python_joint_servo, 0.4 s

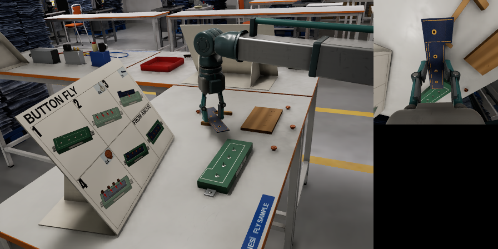R joints -8 93 169 169 0 -93 39, 840 114 64, 1 0 -100, -52 -86 0, 39. Torso joints 605. Base. Camera 262 778 468, 65 -62 -44, -71 -70 -8
arm.servo_j([-0.143, 1.629, 0.169, 0.169, -0.002, -1.624, 0.688])
arm.gripper.move(0.039)
torso.move(0.605)
base.move(0.000, 0.000, 0.000)

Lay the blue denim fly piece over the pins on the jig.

arm.servo_j([-0.189, 1.630, 0.156, 0.156, -0.001, -1.631, 0.176])
arm.gripper.move(0.030)
